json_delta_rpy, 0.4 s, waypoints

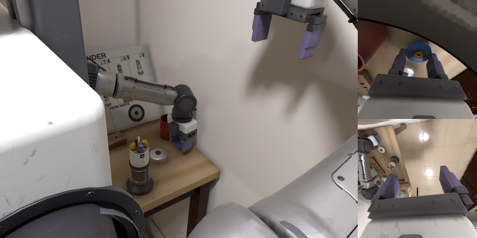R 527 39 508, 0 0 -100, 0 -100 0, 94. L 571 366 43, 1 0 -100, 10 -99 0, 49. Base. Camera 29 -279 692, 53 65 -55, 79 -61 5

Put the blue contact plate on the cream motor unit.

{"right": {"position": {"x": -0.4, "y": -0.4, "z": -0.5}}, "left": {"position": {"x": -98.8, "y": -27.2, "z": 115.6}, "rotation": {"roll": -0.2, "pitch": 0.2, "yaw": 0.0}, "grip": 0.42}, "base": {"forward": -0.1, "left": 0.0, "turn_left": 0.0}}
